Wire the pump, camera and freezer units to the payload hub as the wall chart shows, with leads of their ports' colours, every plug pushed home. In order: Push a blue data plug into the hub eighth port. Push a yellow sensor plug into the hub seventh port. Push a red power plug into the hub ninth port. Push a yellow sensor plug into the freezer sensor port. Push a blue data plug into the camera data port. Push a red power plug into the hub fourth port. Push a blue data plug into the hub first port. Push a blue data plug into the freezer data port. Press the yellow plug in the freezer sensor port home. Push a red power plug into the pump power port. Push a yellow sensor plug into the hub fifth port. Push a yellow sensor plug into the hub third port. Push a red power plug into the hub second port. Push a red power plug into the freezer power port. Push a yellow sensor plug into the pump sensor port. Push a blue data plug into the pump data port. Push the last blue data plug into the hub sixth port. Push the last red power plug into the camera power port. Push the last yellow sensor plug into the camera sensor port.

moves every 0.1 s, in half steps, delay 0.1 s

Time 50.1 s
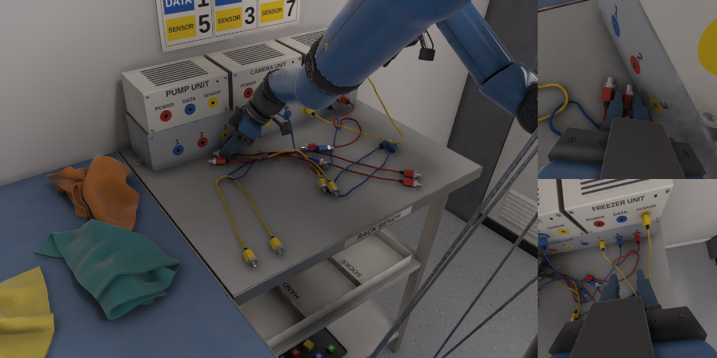C536 R566606517469585543580500559032e626591434 L473654487442581505499493600018e529566418

hold
hold
hold
hold
hold
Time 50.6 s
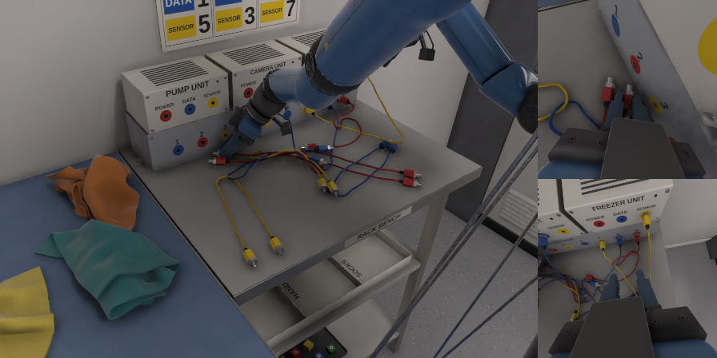C536 R566606517469585543580500559032e626591434 L473654487442581505499493600018e529566418

L506486491
L513470483
L514456477500506500500
L515442479498516501500
L518442484498528501500
